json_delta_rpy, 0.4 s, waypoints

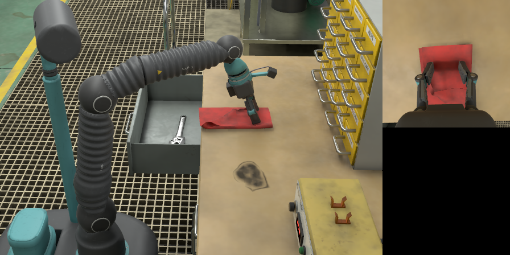R 542 172 183, 37 0 -93, 0 -100 0, 56. Camera 402 -1144 1044, -3 82 -57, 100 4 0

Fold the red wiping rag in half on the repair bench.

{"arm": {"position": {"x": -53.4, "y": 17.4, "z": -4.1}, "rotation": {"roll": -0.2, "pitch": 0.3, "yaw": 0.1}, "grip": 0.58}}
